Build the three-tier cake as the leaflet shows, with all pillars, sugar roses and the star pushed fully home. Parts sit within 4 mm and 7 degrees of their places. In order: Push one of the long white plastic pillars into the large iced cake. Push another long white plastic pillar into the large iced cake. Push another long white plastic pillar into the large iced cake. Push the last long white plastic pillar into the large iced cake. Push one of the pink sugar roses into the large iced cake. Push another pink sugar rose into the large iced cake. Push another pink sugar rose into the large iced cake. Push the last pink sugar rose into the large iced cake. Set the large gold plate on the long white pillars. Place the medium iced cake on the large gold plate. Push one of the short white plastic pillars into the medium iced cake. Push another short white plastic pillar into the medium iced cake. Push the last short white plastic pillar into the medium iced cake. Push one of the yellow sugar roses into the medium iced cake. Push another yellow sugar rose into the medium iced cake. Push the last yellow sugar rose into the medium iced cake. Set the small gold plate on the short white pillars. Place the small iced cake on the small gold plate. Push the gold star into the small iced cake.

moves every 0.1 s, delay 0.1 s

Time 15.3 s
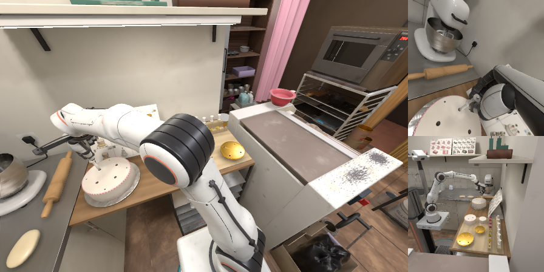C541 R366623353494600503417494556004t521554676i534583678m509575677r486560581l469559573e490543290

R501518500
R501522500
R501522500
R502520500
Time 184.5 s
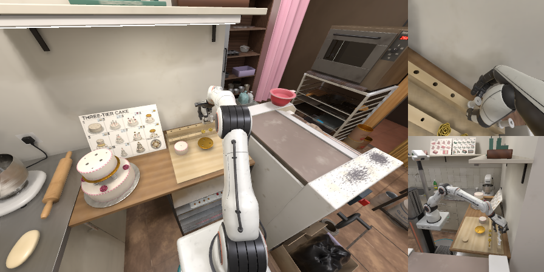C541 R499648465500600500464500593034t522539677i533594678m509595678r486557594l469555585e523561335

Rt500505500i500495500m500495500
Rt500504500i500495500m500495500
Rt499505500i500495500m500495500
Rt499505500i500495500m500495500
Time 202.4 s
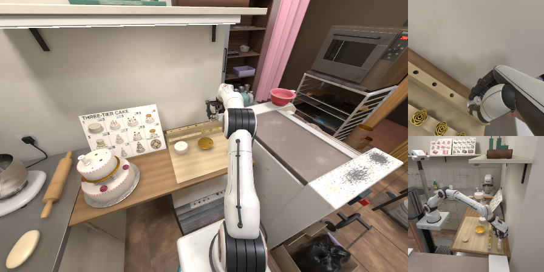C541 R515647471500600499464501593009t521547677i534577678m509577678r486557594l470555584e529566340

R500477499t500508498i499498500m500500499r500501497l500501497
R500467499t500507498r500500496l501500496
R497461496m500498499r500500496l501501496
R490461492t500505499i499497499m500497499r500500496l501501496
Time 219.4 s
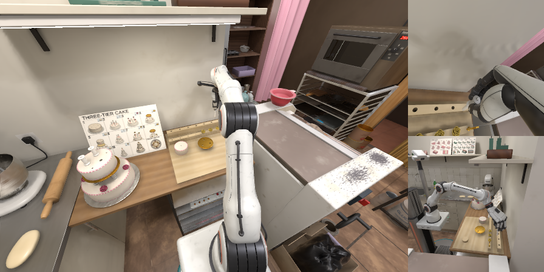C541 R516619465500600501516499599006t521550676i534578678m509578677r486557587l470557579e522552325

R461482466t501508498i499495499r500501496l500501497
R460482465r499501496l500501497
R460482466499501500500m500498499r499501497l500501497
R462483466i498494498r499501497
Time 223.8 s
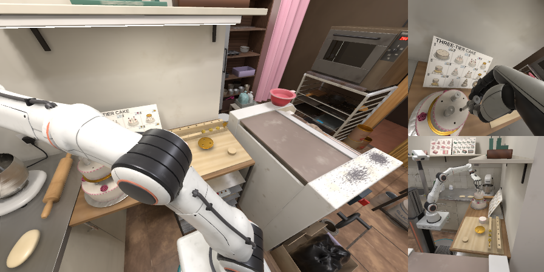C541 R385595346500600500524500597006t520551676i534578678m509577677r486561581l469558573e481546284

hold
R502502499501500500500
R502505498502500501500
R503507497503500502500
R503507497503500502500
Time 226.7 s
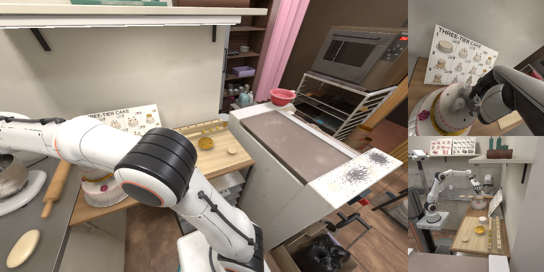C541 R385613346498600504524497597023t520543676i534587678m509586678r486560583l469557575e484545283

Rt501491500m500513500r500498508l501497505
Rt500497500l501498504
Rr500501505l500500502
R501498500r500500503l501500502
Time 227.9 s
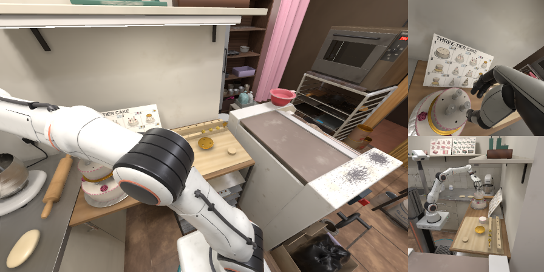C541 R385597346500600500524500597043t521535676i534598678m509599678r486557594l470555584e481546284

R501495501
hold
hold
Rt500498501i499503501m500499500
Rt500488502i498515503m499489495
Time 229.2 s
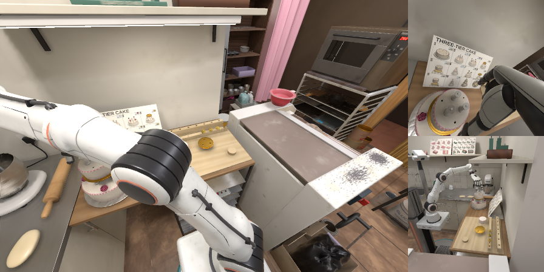C541 R385596346500600500524500597099t522485675i522648676m508562607r486557594l470555584e481546284

hold
R507500504t500507502i500492502
R513501510t500513502i500487502
R522504517500499500500t500516501i500484501
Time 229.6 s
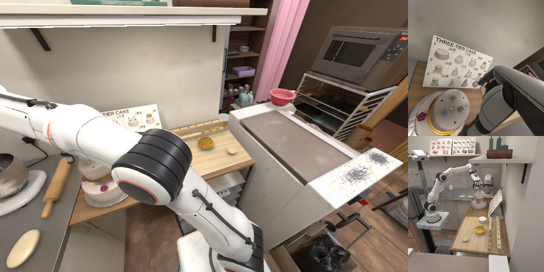C541 R387596348501600500524500597093t521488676i522643678m508562606r486557594l470555584e483545284

R530506522t500512500i499488500
R537506528500498501500t500510500i500489500
R540506531500497501500t500511500i500488500
R541508534500498500500t500512500i500489500
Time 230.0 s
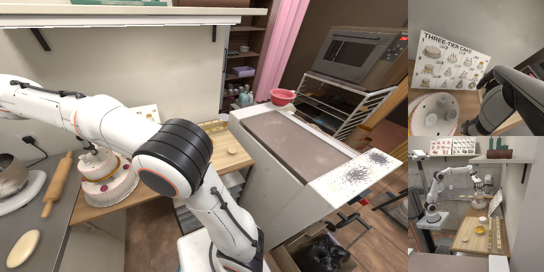C541 R400599359500600500521500598067t521505677i522625678m508562606r486557594l470555584e495539285

R541509535500498500500t500510500i500489500
R542510534501498500500t500510500i500488500
R543510533501498500500t500510500i500488500
R541510532501498500500t500509500i500488500
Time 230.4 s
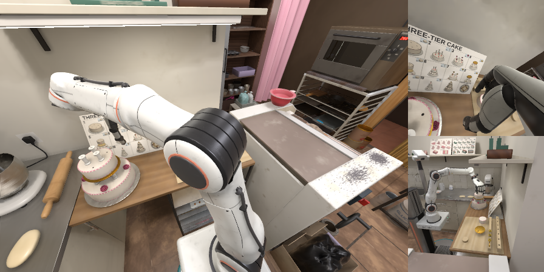C541 R417604374500600499517501598045t521519677i522610678m508562606r486557594l470555584e505536285

R540511533501497500500t500509500i500495500
R541511533501497500500t500510500i500494500
R542511532501498500500t500503499i500494499m500500499
R544511534501498500500t501513497i502482496m500500496r500500497l500501497
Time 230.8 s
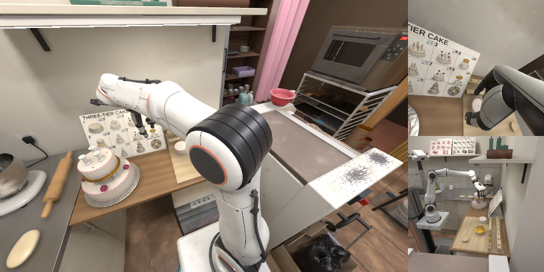C541 R435609389500600499513501599029t522531677i522601678m509562606r486557594l470555584e512535285

R544511534502498500500t500502500i499499500m501500500r499500500l500500501
R543513534502498499500t500509499i500494499m500500499r500500499l500500499
R541516533501498499500t499497502i498508502m500500502r500500502l501500502
R540516533501498500500i499505501
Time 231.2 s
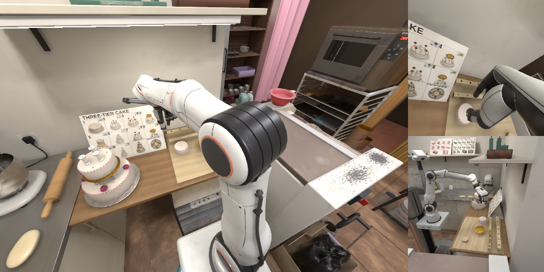C541 R453615404500600499509501600017t522539676i522592677m509562604r486557593l469555584e515535288

R541516534501497500500
R541517533t500498500
R541518532502498500500
R540519531502497500500
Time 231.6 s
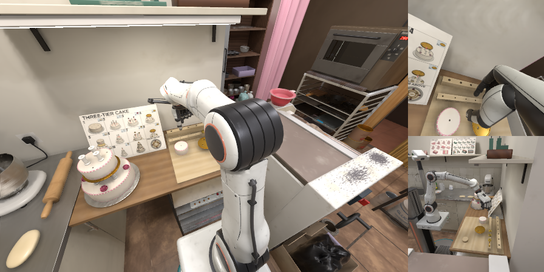C541 R470623418500600498505502600025t521534677i521598678m509562605r486557594l470556585e516537295

R538519531
R537522532501498500500
R535523530501497500500
R533524528
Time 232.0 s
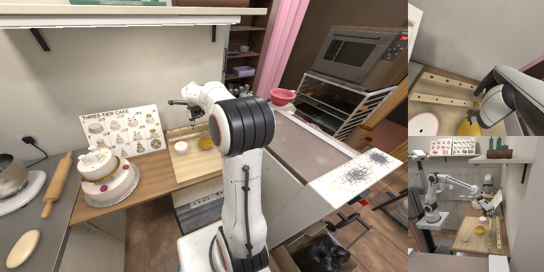C541 R486632432500600499501501600025t521534677i521598678m509562605r486557594l470556585e518540305

R529523524502499500500
R521523517501499500500
R513522511
R507518506
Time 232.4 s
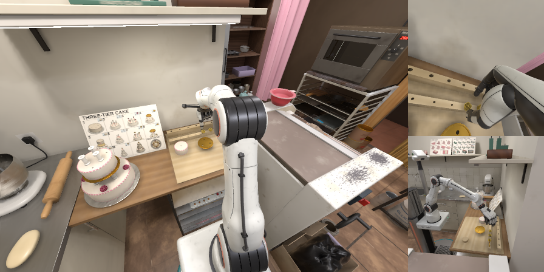C541 R497643442500600499499501600025t521534677i521598678m509562605r486557594l470556585e519544314

R503511501
R502505499
hold
hold
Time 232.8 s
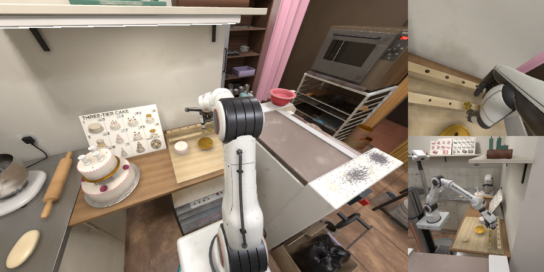C541 R499648443500600499499501600025t521534677i521598678m509562605r486557594l470556585e520545315

hold
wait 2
R499499499
hold
R499499499
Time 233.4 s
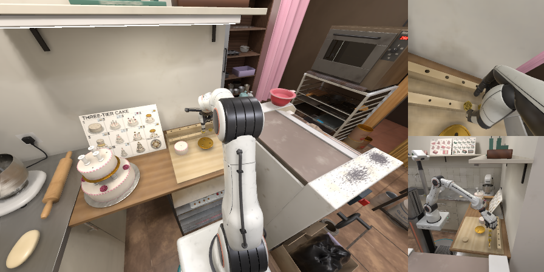C541 R498648443500600499499501600025t521534677i521598678m509562605r486557594l470556585e519545315

hold
hold
R501504499
R501510498
R501516499
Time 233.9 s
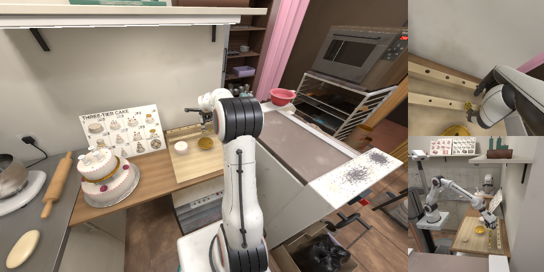C541 R498649443500600499499501600025t521534677i521598678m509562605r486557594l470556585e519545316

R501517500
R501515499
R500510498
hold
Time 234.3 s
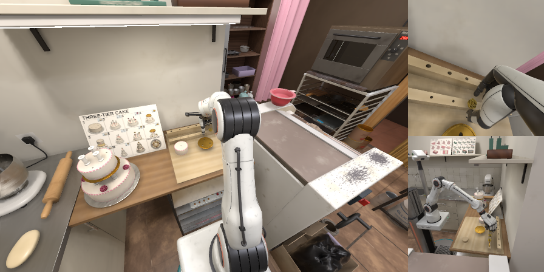C541 R498656443500600499499501600025t521534677i521598678m509562605r486557594l470556585e519547318

hold
hold
hold
Rt500504500i500497500
R501499500t500506500i500494500
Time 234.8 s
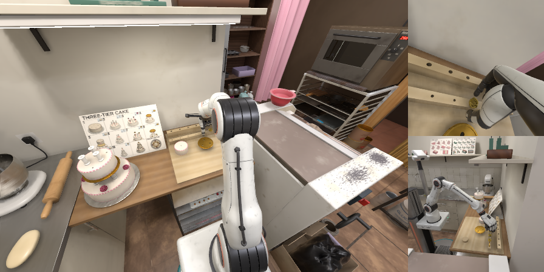C541 R498657443500600499499501600024t521535677i521598678m509562605r486557594l470556585e519547318

Rt500506500
Rt500505500i500494500
Rt500505500i500494500
Rt500505500i500494500
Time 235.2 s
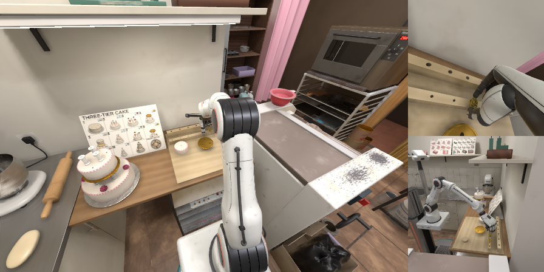C541 R498657443500600499499501600013t521542677i522590678m509562605r486557594l470556585e519547318

Rt500501500i500494500
Rt500503499i500496499r500500499l500500499
Rt500507498i501493498m500500496r500500496l500500497
Rt501509497i501493497l501500496
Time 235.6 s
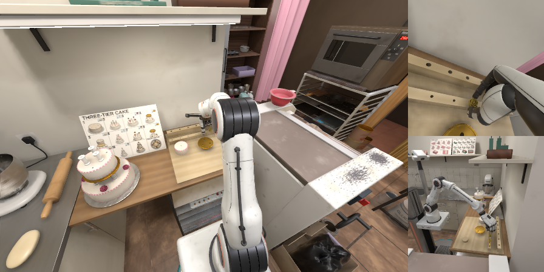C541 R498657443500600499499501600011t521542677i522588679m509562604r486557593l470556584e519547318

Rt501510498i502492498m500500495r500500496l501501496
Ri501492498m500500495r500500496l501501496
R501498499r500500496
R501492499m500500496r500501496l500501497
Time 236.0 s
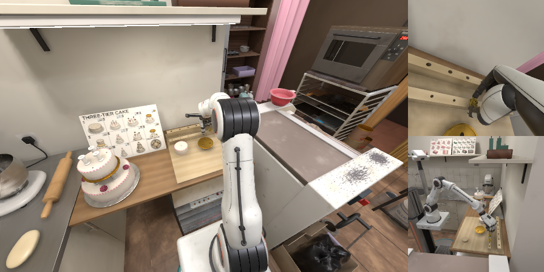C541 R499656443500600499499501600010t521544677i522588678m509562598r486557587l470557578e519547318

R501484499m500500496r500501496l500501497
R500473498
R498466495m500500496r499501496l500501497
R489461487
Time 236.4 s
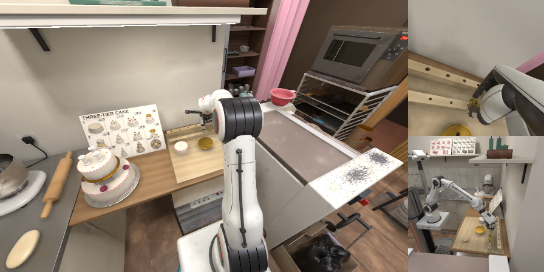C541 R498646442500600500499500600010t521544677i522588678m509562594r486558583l470558575e520544314

R479461479500499500500m500501496r500501497l500501497
R470465473r500502498
R465469470
R463473468
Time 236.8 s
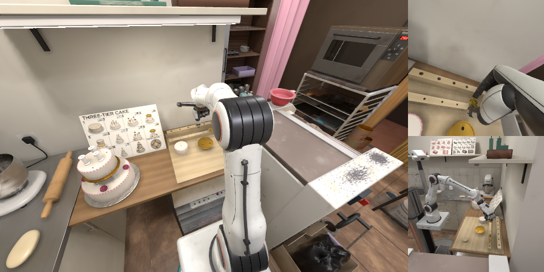C541 R487631432500600501498499600011t521544677i522588678m510563590r486560580l469559572e518539302

R463476466
R462478466
R461478465
R460478464
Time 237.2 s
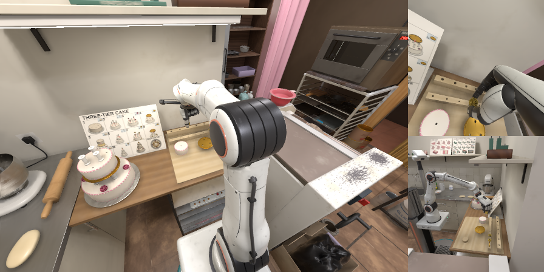C541 R470621418500600501498499600011t521544677i522588678m510563590r486560580l469559572e517535291

R461479464
R461481465
R462484466
R461484465499499500500
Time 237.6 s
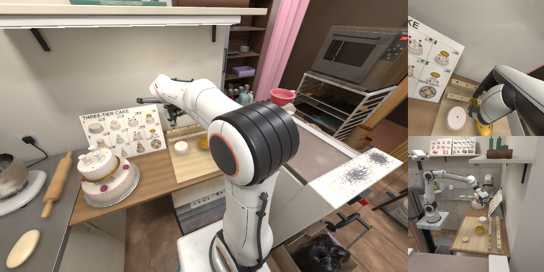C541 R453612403500600501498499600011t521544677i522588678m510563590r486560580l469559572e517534284

R462484466
R462484466
R462485466
R461485467
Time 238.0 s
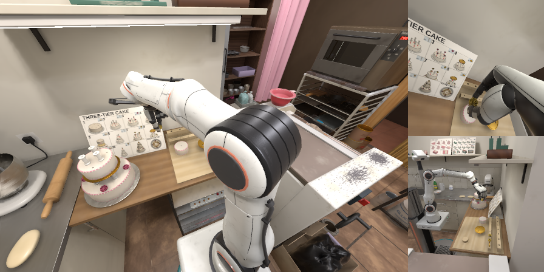C541 R437605388501600501498499600011t521544677i522588678m510563590r486560580l469559572e516534281

R460485469
R457485469498499500500
R456485468
R458486468
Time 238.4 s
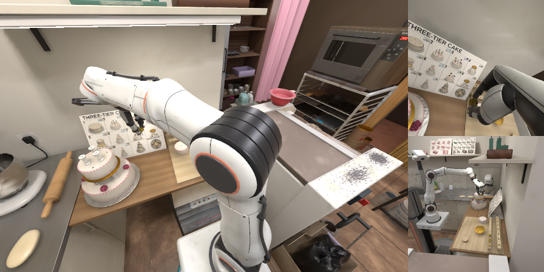C541 R418599375501600501497499600011t521544677i522588678m510563590r486560580l469559572e510535282

R458488468
R459489469
R458489470
R457490473
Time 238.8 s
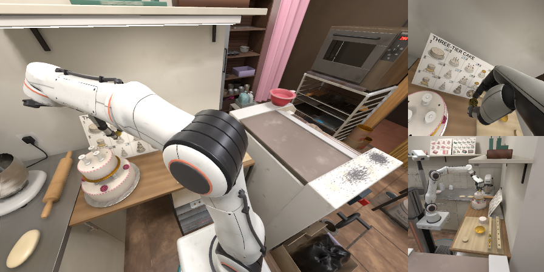C541 R400593361501600501497499600011t521544677i522588678m510563590r486560580l469559572e499538284

R455492476
R453493478
R453495480
R456503485500499501500
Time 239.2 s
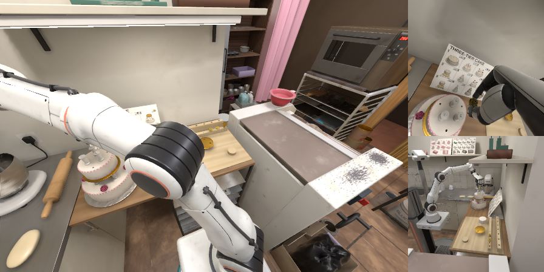C541 R379590351501600500497500600011t521544677i522588678m510563590r486560580l469559572e481547286

R462513490
R473522496
R484526500
R494523502
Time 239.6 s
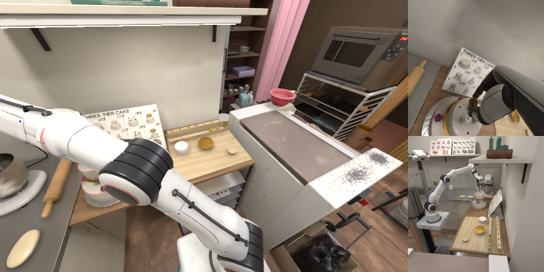C541 R367599348501600500497500600011t521544677i522588678m510563590r486560580l469559572e470555287

R499519500
R501513500
R502508500
hold
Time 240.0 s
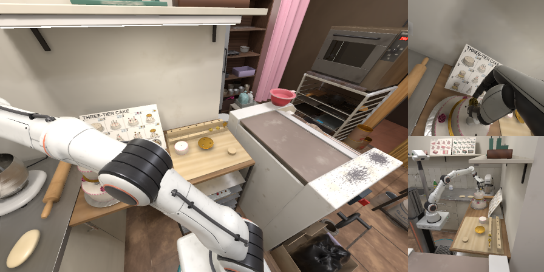C541 R366606349501600500496500600011t521544677i522588678m510563590r486560580l469559572e471554287

hold
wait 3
R503499500
hold
hold
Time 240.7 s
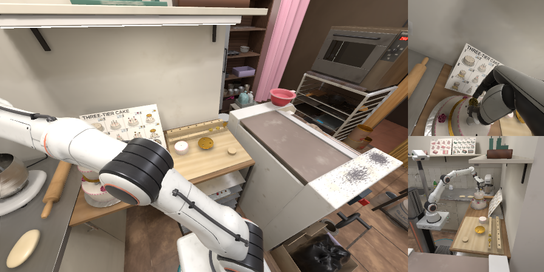C541 R366606349500600500497500600011t521544677i522588678m510563590r486560580l469559572e472554287

hold
R502500499
R502501498
R501502498t500508498i502491497m500501499r499501499
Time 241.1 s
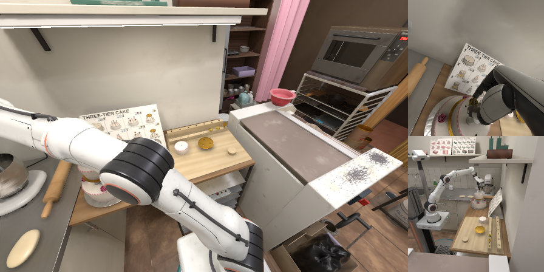C541 R366607349500600500496500600011t521544677i522588678m510563590r486560580l469559572e472554287

R501503498
R501503498500500501500
R502501499
R502500501
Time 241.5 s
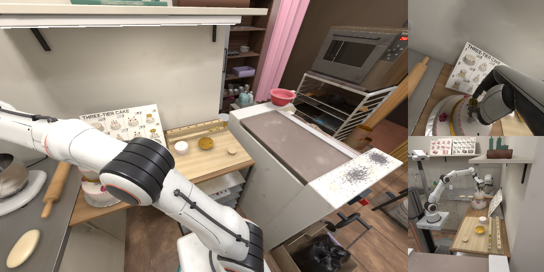C541 R366608348500600500496500600011t521544677i523588678m510564589r485561579l469559572e472553286

R502501502
R502502501
R501503500
R501503499
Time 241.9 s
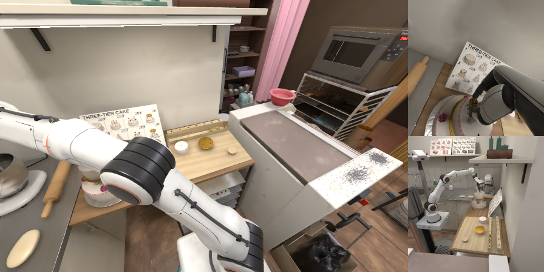C541 R366609349500600500496500600011t521544677i523588678m510564589r485561579l469559572e472553287

R501504498
R501504499
R501504499
R502504499
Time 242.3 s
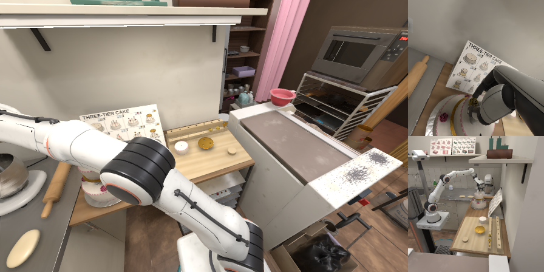C541 R366612349500600500496500600011t521544677i523588678m510564589r485561579l469559572e472553286

R502504499
R502504500
R502504500
R502504500
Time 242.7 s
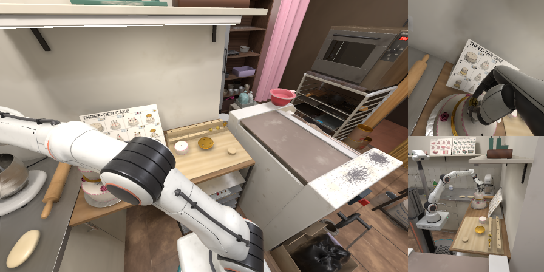C541 R366614349500600500496500600011t521544677i523588678m510564589r485561579l469559572e473553286

R502504499
R502503499
hold
R502499500
